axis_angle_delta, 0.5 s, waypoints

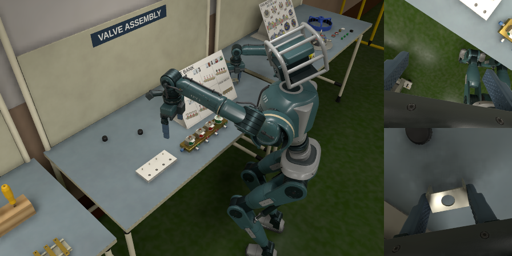R 413 -466 852, -1 1 -100, -80 -60 0, 52. L 395 427 1188, 0 0 -100, 0 -100 0, 110. Base. Camera -59 1302 2039, 30 -69 -66, -92 -40 0

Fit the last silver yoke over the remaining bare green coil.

right position: -6.4 5.9 4.8; rotation: -0.05 0.01 1.00 6.7; gripper: 4.8
left position: 0.0 0.0 0.0
base: 0.0 0.0 0.0
